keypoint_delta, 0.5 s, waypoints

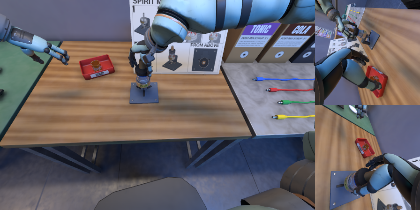R -44 308 364, 0 100 0, -75 0 66, 62, tips 12 2 105, 18 77 106, 3 76 105. L -329 291 368, -6 94 33, -100 -4 -8, 62, tips 13 -2 105, 18 -77 106, 4 -76 105. Base. Camera 454, 3 82 57, 100 -4 0

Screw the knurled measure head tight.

R500501501477500518522500480t500511500i499490500m500491500 L500500500496500500505501500t500501500i500500500m500500501 B500500500
